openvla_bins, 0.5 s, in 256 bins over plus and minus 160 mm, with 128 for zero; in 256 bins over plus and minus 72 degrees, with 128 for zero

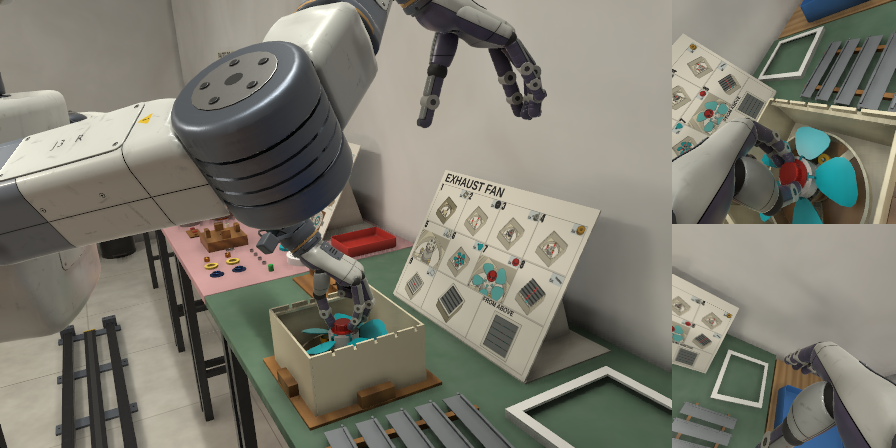R 159 -129 668, 8 95 29, 98 -13 14, 96, tips 15 -12 123, 21 106 124, 4 106 125, -13 107 122, -28 104 102. L 12 164 987, 8 95 30, -97 0 24, 23, tips 16 -27 124, 24 -63 125, 6 -67 125, -10 -40 61, -21 -40 55. Base. Camera 1346, -8 -95 -29

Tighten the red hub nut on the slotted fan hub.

128 128 128 128 128 128 255 128 128 128 128 128 128 128 128 128 128 128 128 128 128 128 128 128 128 133 180 144 22 127 128 128 128 128 128 128 128 128 128 127 125 127 128 125 128 128 128
